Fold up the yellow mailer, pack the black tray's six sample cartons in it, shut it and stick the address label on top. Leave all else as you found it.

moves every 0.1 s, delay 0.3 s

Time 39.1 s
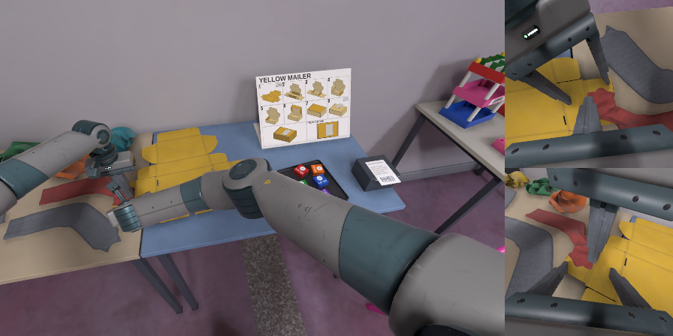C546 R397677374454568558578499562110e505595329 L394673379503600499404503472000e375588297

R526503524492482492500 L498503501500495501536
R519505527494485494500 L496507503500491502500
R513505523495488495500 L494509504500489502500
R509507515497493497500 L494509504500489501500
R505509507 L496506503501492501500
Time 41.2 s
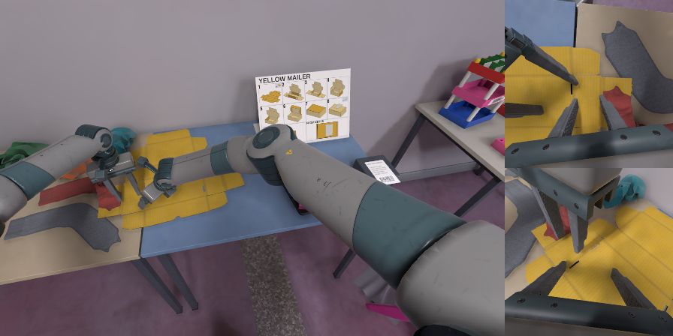C546 R410682386450581531553500585110e514585339 L391678382501600500410501456052e378590299

R527506504e517499508
R529506505 L504497500
R528506505
R527506504
R523506503
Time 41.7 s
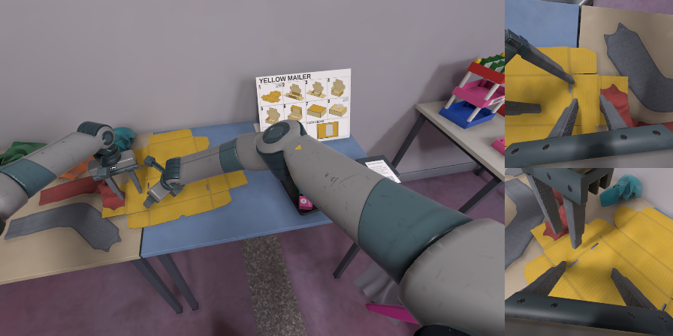C546 R416682387449580531553500585110e520584343 L393676382501600500410500456052e379589299

R519506502
hold
hold
hold
hold
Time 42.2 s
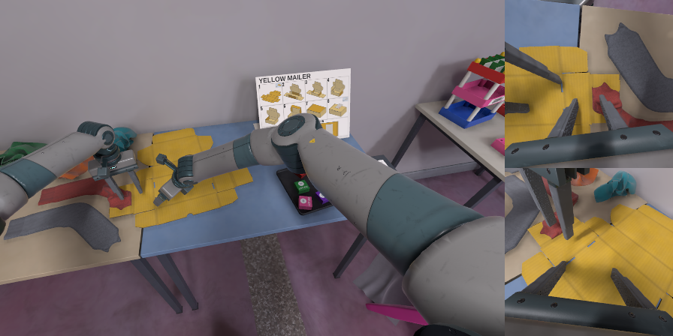C546 R423681389449580531552500585110e526583345 L393676382501600500410501456052e379589299

L497499501501501501496
L493500503503501502500
L488503504505501503500
L487506504506501503500
L490509503505501502500
